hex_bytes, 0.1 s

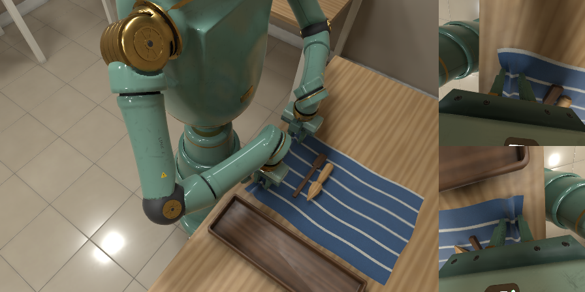R 126 865 431, 0 100 0, -80 0 60, 25. L 243 865 591, 0 100 0, 79 0 -61, 27. Base. Camera 878, 0 84 54, 100 0 0

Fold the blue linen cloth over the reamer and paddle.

7FD7F3800800800800CE0800808800800800800CC4800800800
